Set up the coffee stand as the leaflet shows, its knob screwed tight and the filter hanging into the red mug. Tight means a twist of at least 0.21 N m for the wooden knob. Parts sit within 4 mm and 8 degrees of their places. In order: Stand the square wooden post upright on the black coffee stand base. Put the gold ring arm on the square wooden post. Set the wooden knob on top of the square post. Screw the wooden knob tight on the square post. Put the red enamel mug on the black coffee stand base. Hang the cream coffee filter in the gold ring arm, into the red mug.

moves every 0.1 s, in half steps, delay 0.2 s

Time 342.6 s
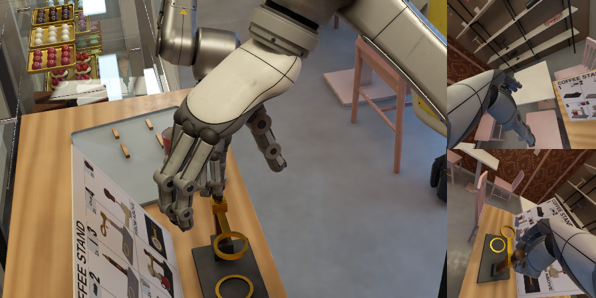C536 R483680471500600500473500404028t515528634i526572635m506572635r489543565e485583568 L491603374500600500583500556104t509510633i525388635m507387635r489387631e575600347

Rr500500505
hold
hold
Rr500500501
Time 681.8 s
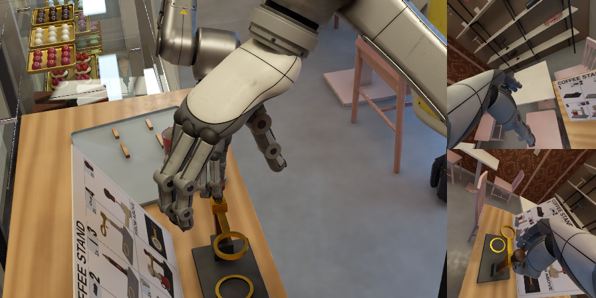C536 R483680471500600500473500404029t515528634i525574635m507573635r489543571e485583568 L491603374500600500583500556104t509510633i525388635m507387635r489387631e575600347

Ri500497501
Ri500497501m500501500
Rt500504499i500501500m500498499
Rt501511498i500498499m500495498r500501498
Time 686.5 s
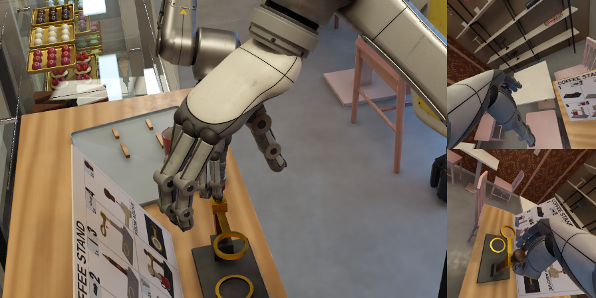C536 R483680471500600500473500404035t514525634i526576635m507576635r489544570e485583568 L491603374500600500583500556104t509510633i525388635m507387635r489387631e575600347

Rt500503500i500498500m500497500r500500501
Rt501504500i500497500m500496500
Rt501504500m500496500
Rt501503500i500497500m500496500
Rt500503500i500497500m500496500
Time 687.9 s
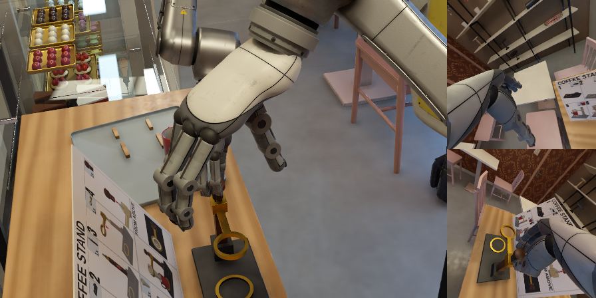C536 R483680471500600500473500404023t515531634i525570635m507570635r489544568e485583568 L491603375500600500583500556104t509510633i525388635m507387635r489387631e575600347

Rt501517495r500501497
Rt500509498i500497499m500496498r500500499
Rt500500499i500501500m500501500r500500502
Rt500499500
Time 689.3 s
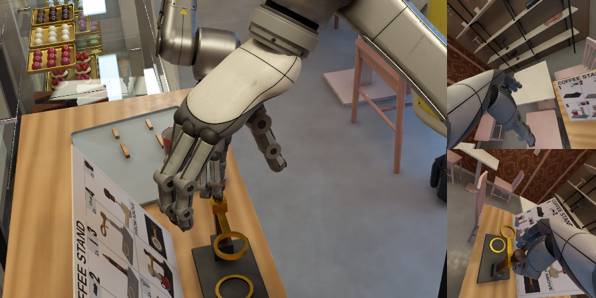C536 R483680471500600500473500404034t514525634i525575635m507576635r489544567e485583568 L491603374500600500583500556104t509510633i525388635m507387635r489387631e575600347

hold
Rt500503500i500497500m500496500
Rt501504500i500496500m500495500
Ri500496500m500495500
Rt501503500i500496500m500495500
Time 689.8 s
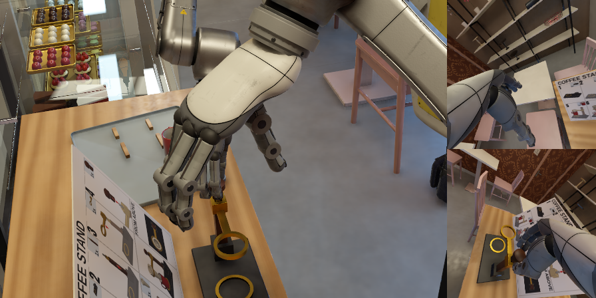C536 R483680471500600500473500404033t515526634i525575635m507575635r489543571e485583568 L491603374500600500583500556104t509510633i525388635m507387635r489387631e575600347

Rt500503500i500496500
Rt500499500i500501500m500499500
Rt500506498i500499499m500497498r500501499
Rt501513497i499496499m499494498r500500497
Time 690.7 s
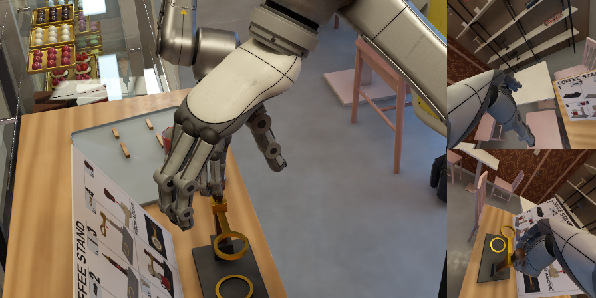C536 R483680471500600500473500404023t515531633i525570635m507569635r489543567e485583568 L491603375500600500583500556104t509510633i525388635m507387635r489387631e575600347

Rt501515496m500492497r500501497
Rt500515496r500501497
Rt500508498i499497499m500496498r500500499
Rt500501500i499500500m499500500r500499502
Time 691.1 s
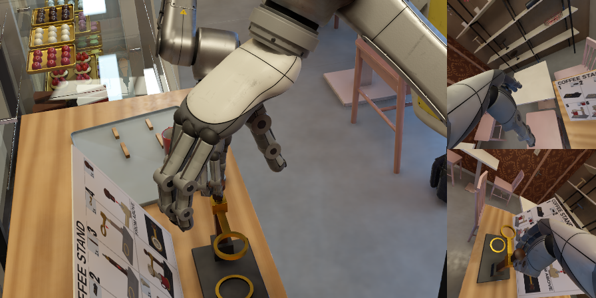C536 R483680471500600500473500404022t515531634i526569635m507569635r489544563e485583568 L491603375500600500583500556104t509510633i525388635m507387635r489387631e575600347

Rt500499500i499501500m500501500
Ri500501500m500501500
Rt500499500i500501500m500501500
Ri500502500m500501500
Rt500497500i500504500m500504500
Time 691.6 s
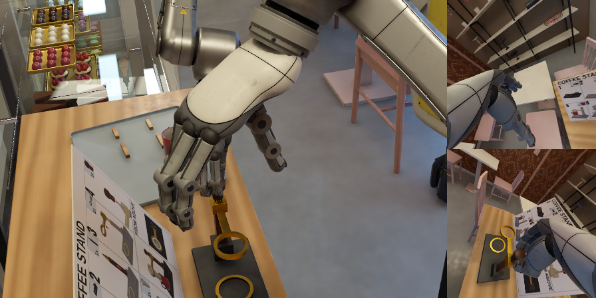C536 R483680471500600500473500404026t515528634i525571635m507571635r489543565e485583568 L491603374500600500583500556104t509510633i525388635m507387635r489387631e575600347

Ri500503500m500503500
hold
Ri500501500m500503500r500500503
Ri500502500r500500505
Rt500499500r500500505
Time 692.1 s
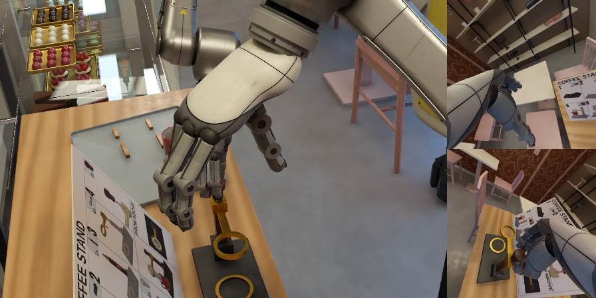C536 R483680471500600500473500404032t515526634i525574635m507574635r489543565e485583568 L491603374500600500583500556104t509510633i525388635m507387635r489387631e575600347

hold
Rr500500502
Rt500503501i500498501m500497500
Rt501504501i500497501m500495500
Ri500496500
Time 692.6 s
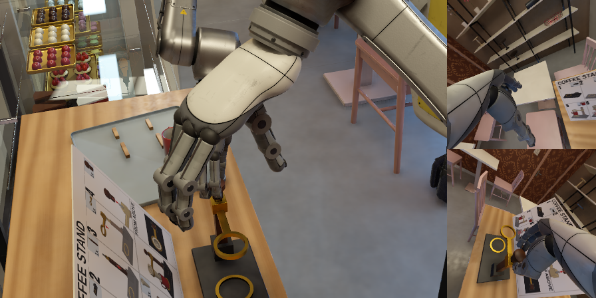C536 R483680471500600500473500404034t514526634i525576635m507576635r489543571e485583568 L491603374500600500583500556104t509510633i525388635m507387635r489387631e575600347

Rt501505500i500494500m500495500
Rt500505499i500498500m500499500
Rt501512497i500496499m500496498r500501498
Rt502519494i499493497m500493497r500500497
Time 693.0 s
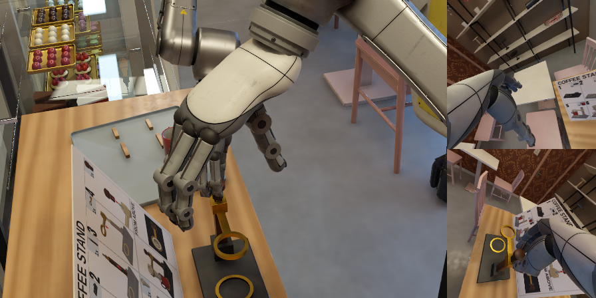C536 R483680471500600500473500404025t515530635i525571636m507571635r489543571e485583568 L491603375500600500583500556104t509510633i525388635m507387635r489387631e575600347

Rt502519494i499492497m500492497r500500497
Rt502519494i499490497m500491497r500500497
Rt502520493m499490496r500500497
Rt502521493i498490497r500500497
Rt501520494r500501497
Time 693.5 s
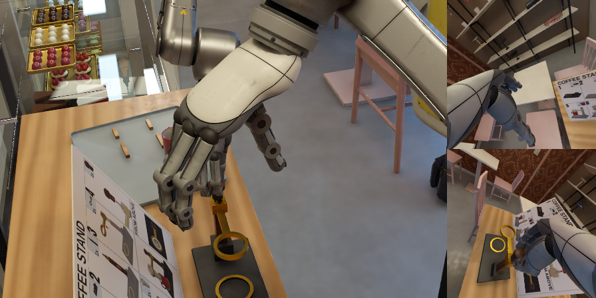C536 R483680471500600500473500404022t516532634i526570635m507570635r489543568e485583568 L491603375500600500583500556104t509510633i525388635m507387635r489387631e575600347

Rt501520494m500491497r500501497
Rt501510498i500495499m500496499r500500499
Rt500501500i501500500m501500500r500499502
Rt500500499m500501500
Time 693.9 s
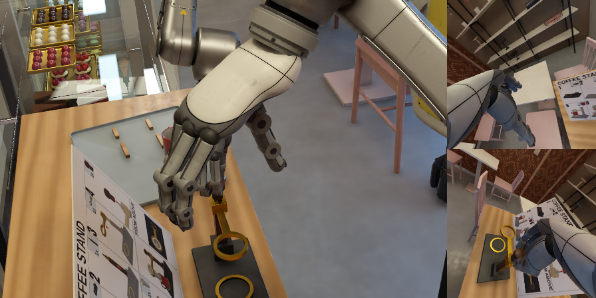C536 R483680471500600500473500404022t515532634i525570635m506570635r489544563e485583568 L491603375500600500583500556104t509510633i525388635m507387635r489387631e576600347

Rt500500499i500501500
Ri500501500m500501500
Rt500500499i500502500m500502500
Rt500497500i500504500m500504500
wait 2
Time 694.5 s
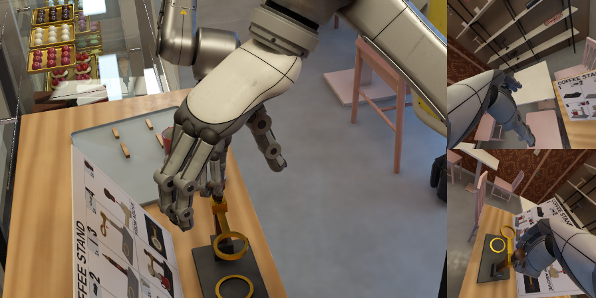C536 R483680471500600500473500404028t515528633i526572635m506573635r489543566e485583568 L491603374500600500583500556104t509510633i525388635m507387635r489387631e575600347

Rt500498500i500501500m500501500r500500502
Ri500501500m500501500r500500504
Ri500502500m500501500r500500504
Rm501501500r500500503
Rr500500502
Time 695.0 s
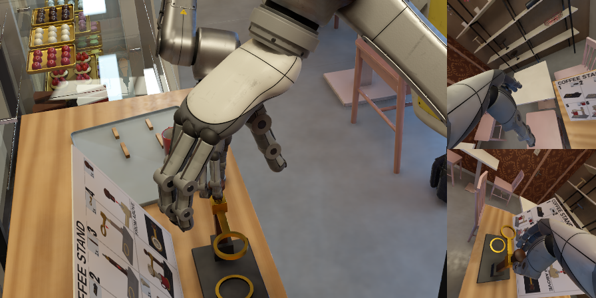C536 R483680471500600500473500404034t515526634i526575635m506575635r489543568e485583568 L491603374500600500583500556104t509510633i525388635m507387635r489387631e575600347

Rt500502501i500497501m500497501
Rt500503501m500496501
Rt501504500i500496500m500495500
Rt501505500i500494500m500495500
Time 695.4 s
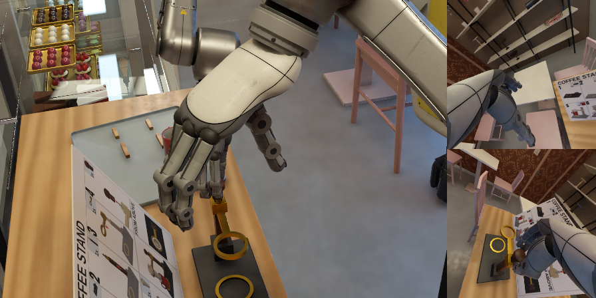C536 R483680471500600500473500404033t515526634i526575636m507575636r489543571e485583568 L491603374500600500583500556104t509510633i525388635m507387635r489387631e575600347

Rt500503499i499497499m500498499
Rt501510498i499495499m500496498r500500499
Rt501517495i499493497m500492496r500500497
Rt501519494i499491497m499491496
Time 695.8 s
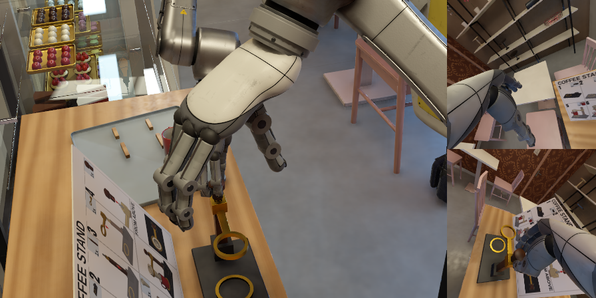C536 R483680471500600500473500404024t515530634i525570635m507570635r489543571e485583568 L491603375500600500583500556104t509510633i525388635m507387635r489387631e575600347

Rt501516496i499493498m499492497r500500497
Rt501515496r500500497
Rt501515496r500500497
Rt501515496m500493498r500500497
Rt500514496r500501497
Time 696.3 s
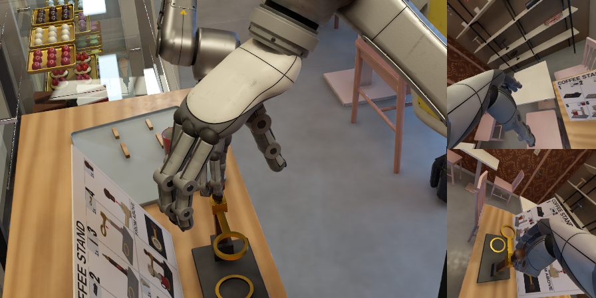C536 R483680471500600500473500404022t515531634i526569635m506570635r489543566e485583568 L491603375500600500583500556104t509510633i525388635m507387635r489387631e575600347

Rt500507498i499497499m500496499r500500499
Rt500501500i500501500m500500499r500500502
Rt500499500m500501500
Ri500501500
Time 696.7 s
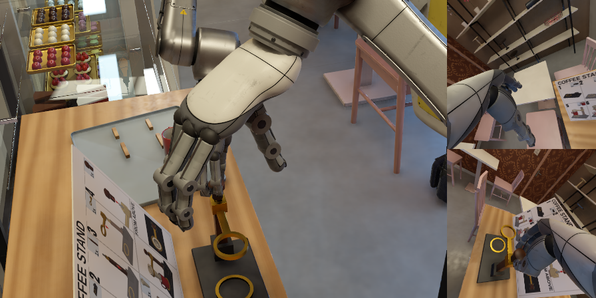C536 R483680471500600500473500404022t515531634i525569635m506570635r489544563e485583568 L491603375500600500583500556104t509510633i525388635m507387635r489387631e575600347

Ri500501500m500501500
Rt500499500i500501500m500501500
Rt499496500i500504500m500505500
Rm500504500
hold
Ri500502500m500501500r500500503
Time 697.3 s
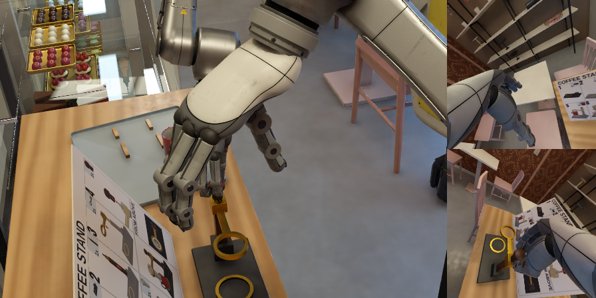C536 R483680471500600500473500404030t515527634i526573635m506574635r489544566e485583568 L491603374500600500583500556104t509510633i525388635m507387635r489387631e575600347

Rr500500504
Rm500501500r500500504
Ri500501500
hold
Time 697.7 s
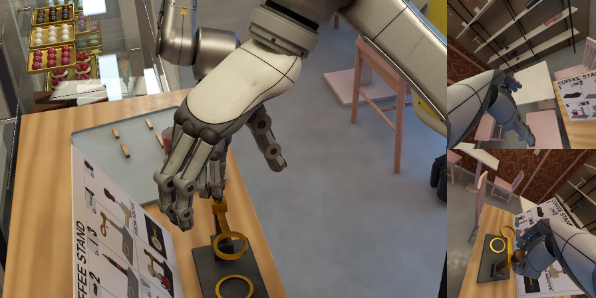C536 R483680471500600500473500404035t514525634i526576635m506576635r489544569e485583568 L491603374500600500583500556104t509510633i525388635m507387635r489387631e575600347

Rt501503500i500498500m501497500r500500501
Rt501505500i500497500m501496500
Ri500497500m500496500
Rt501504500i500497500m500496500
Rt500499500i500497500m500496500
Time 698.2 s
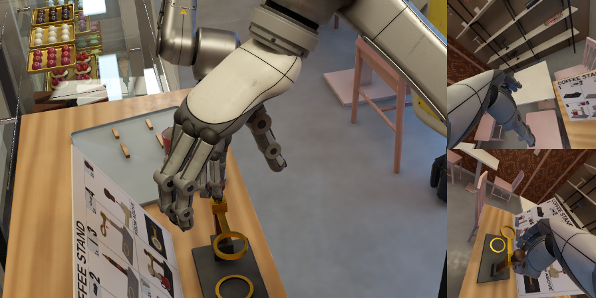C536 R483680471500600500473500404029t515528634i526574635m507573635r489544571e485583568 L491603374500600500583500556104t509510633i525388635m507387635r489387631e575600347

Ri500497500
Rt500501500i500501500m499500500
Rt501509499i500499500m500497499r500500499
Rt501513497i499497499m500496498r500500497
Rt501511497
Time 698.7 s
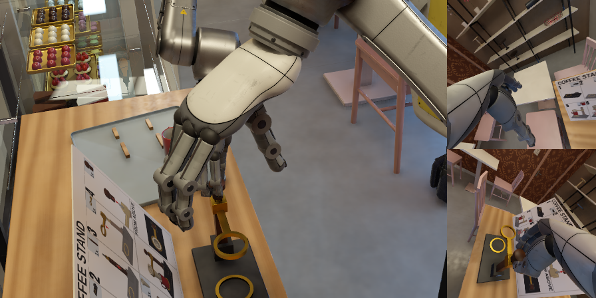C536 R483680471500600500473500404027t515528634i526571635m507570635r489544571e485583568 L491603374500600500583500556104t509510633i525388635m507387635r489387631e575600347

Rt501512497i499496499m500493498r500500497
Rt501514497i500494499m499492498r500500497
Rt501516496i500493499m499491497r500500497
Rt501516496r500500497
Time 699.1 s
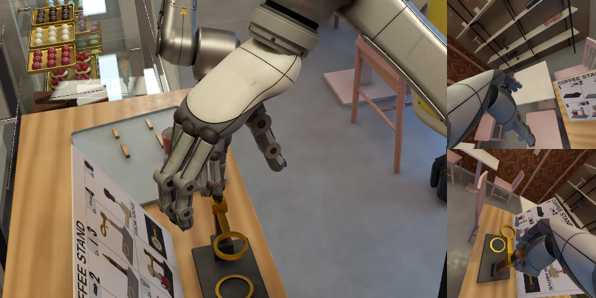C536 R483680471500600500473500404023t515531634i525570635m507570635r489544567e485583568 L491603375500600500583500556104t509510633i525388635m507387635r489387631e575600347

Rt501515496i499495499m500493497r500501497
Rt500507498i499498499m500496499r500500499
Rt500499500i500500499m500500501r500500502
Ri500501500m500501500
hold
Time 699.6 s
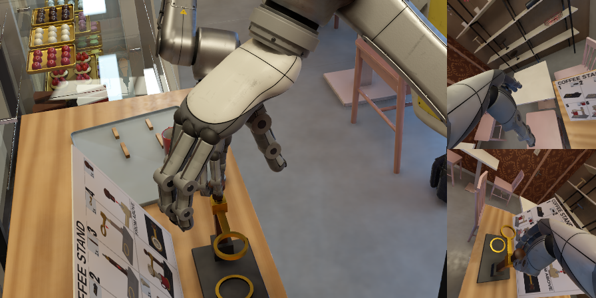C536 R483680471500600500473500404023t515531634i525570635m506569635r489544564e485583568 L491603375500600500583500556104t509510633i525388635m507387635r489387631e575600347

Rt500500499i500501501m500501500
Rt500499500i500502500m500502500
Rt499496500i500505500m500506500
Rt499495500r500500502
Rt499497500r500500504
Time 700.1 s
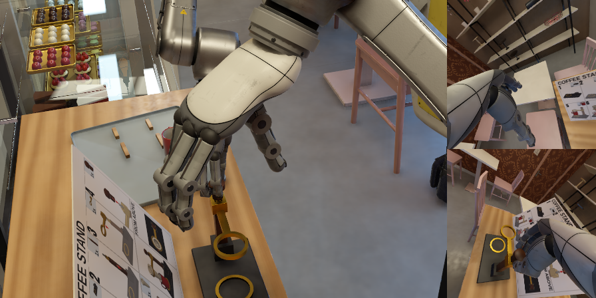C536 R483680471500600500473500404029t515528634i526573635m506573635r489544566e485583568 L491603374500600500583500556104t509510633i525388635m507387635r489387631e575600347

Ri500502500
Rr500500503
hold
hold
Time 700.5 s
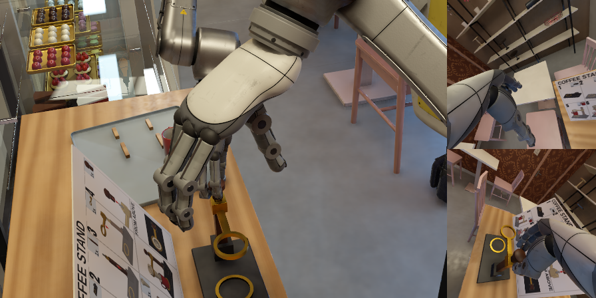C536 R483680471500600500473500404036t514524634i526576635m506577635r489544570e485583568 L491603374500600500583500556104t509510633i525388635m507387635r489387631e575600347

hold
Rt501504500i500497500m501496500
Rt501505500i500496500m501495500
Rt501505500i500495500m500495500
Rt501504500i500495500m500495500
Rt500500499i500501500m500499500
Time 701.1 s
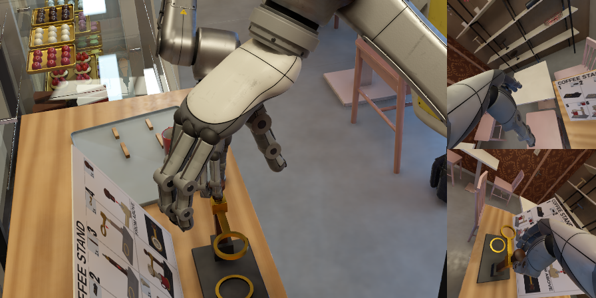C536 R483680471500600500473500404028t515529634i526573635m507572635r489544571e485583568 L491603375500600500583500556104t509510633i525388635m507387635r489387631e575600347

Rt500507498i499498499m500497498
Rt501515496i499495498m499494497r500500497
Rt502521494i499491497m499491496
Rt501519494i499492498r500500497
Rt501514496i499494499m500493498r500500497
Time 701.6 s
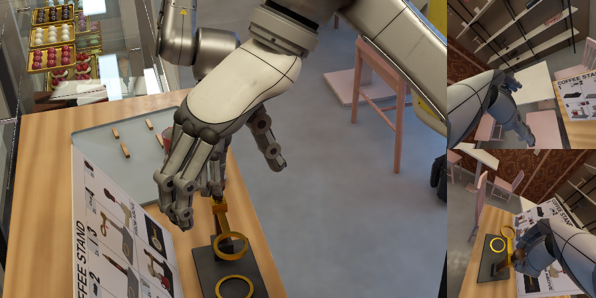C536 R483680471500600500473500404023t515531634i525570634m506570635r489544569e485583568 L491603375500600500583500556104t509510633i525388635m507387635r489387631e575600347

Rt501514496r500500497
Rt500514497r500500497
Rt500514496r500501497
Rt500507498i500497499m500496499r500500499
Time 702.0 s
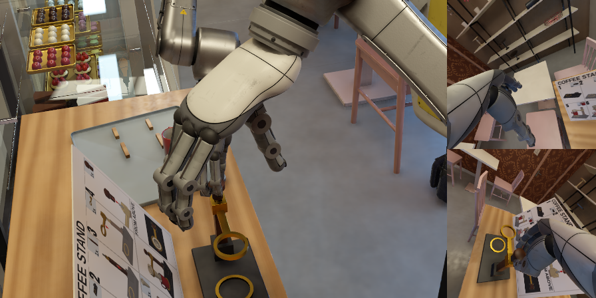C536 R483680471500600500473500404022t516532633i525570635m506570635r489544566e485583568 L491603375500600500583500556104t509510633i525388635m507387635r489387631e575600347

Rt500500499i500501500m500501500r500500502
hold
Rt500500499i500501500m500501500
Rt500501500i500501500m500501500
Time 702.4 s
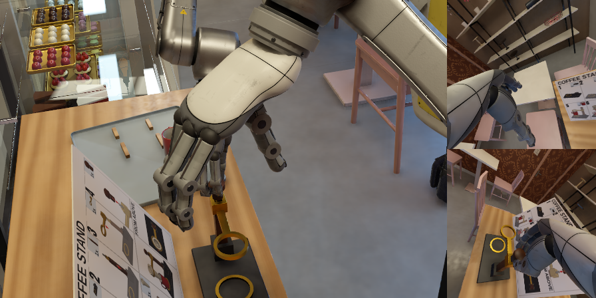C536 R483680471500600500473500404024t515530634i525570635m506570635r489544564e485583568 L491603374500600500583500556104t509510633i525388635m507387635r489387631e575600347

Rt500499500i500502500m500502500
Rt500497500i500504500m500504500
Ri500503500
hold
Ri500501500m500502500r500499502
Rt500499501i500501500r500499504
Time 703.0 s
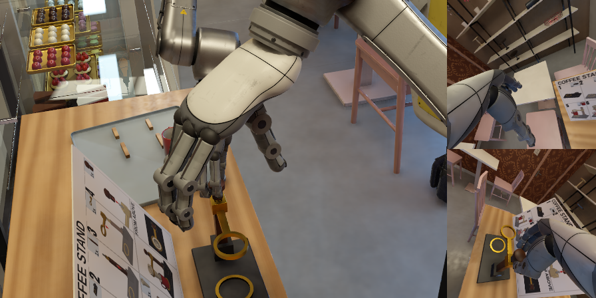C536 R483680471500600500473500404032t515526633i525575635m506575635r489544566e485583568 L491603374500600500583500556104t509510633i525388635m507387635r489387631e575600347

Ri500502500
Rt500499501r500500503
hold
Rt500503500i500498500m500497500
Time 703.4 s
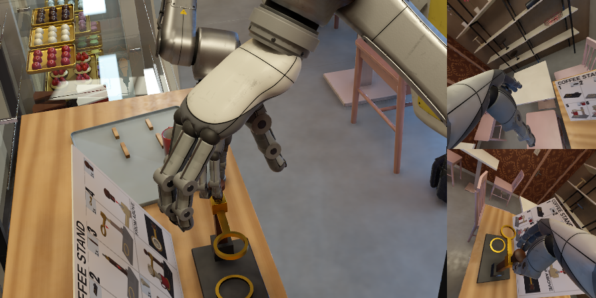C536 R483680471500600500473500404035t514525634i525577635m506576635r489543571e485583568 L491603375500600500583500556104t509510633i525388635m507387635r489387631e575600347

Rt501505500i500497500m500495500
Rt501505500
Rt501504500i500497500m500495500
Rt500499500i500497501
Ri500497501
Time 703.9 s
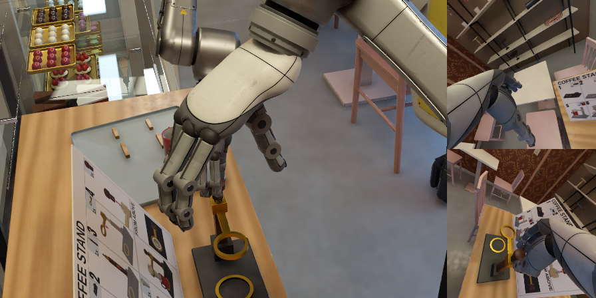C536 R483680471500600500473500404027t515529634i525573635m506571635r489543571e485583568 L491603375500600500583500556104t509510633i525388635m507387635r489387631e575600347

Ri500496500m500501500
Rt501508498i500498499m500497499r500500499
Rt501513497i500497498m500495498r500500497
Rt501512497
Rt501513497i499496499m500494498r500500497
